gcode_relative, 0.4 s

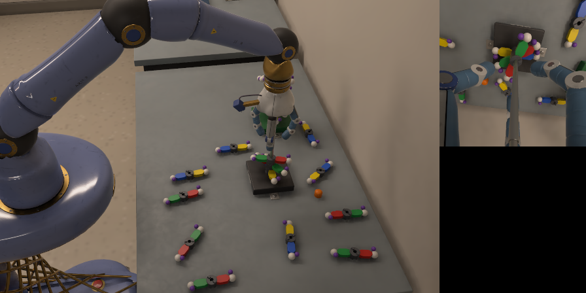R 627 67 936, 0 -4 -100, 38 92 -4, 52, tips 0 -34 146, 29 17 146, -30 17 147. Base. Camera 380 -711 1675, 11 72 -69, 99 -15 0

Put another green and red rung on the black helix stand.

G91 G1 X-19.3 Y-55.3 Z1.9 A0.8 B-0.2 C-0.3 S52.0
